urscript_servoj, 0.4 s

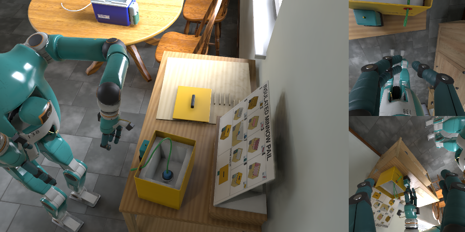R joints 95 75 -42 103 117 -102 -99, 405 -206 1222, 11 29 -95, -94 35 0, 126, tips 0 -75 146, 12 74 147, -12 74 147. L joints 100 38 -63 80 -78 96 -18, 476 18 1077, -7 -14 -99, 11 -99 13, 18, tips 0 19 146, 12 -17 147, -12 -17 146. Torso joints 483. Base. Camera 927 -424 1942, -26 58 -77, 91 42 0
servoj([1.6606, 1.3141, -0.7408, 1.8035, 2.0416, -1.7865, -1.7347]) # right
rq_move(0) # right
set_thumb([0.000, -0.075, 0.146]) # right
set_index([0.012, 0.074, 0.147]) # right
set_middle([-0.012, 0.074, 0.147]) # right
servoj([1.7392, 0.6563, -1.1070, 1.4030, -1.3547, 1.6820, -0.3136]) # left
rq_move(218) # left
set_thumb([0.000, 0.019, 0.146]) # left
set_index([0.012, -0.017, 0.147]) # left
set_middle([-0.012, -0.017, 0.146]) # left
set_torso([0.483])
set_base([0.000, 0.000, 0.0000])

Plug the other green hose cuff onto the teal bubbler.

servoj([1.7660, 0.6135, -1.1390, 1.3068, -1.4024, 1.6900, -0.3676]) # left
rq_move(199) # left
set_thumb([0.000, 0.023, 0.146]) # left
set_index([0.012, -0.022, 0.147]) # left
set_middle([-0.012, -0.022, 0.146]) # left
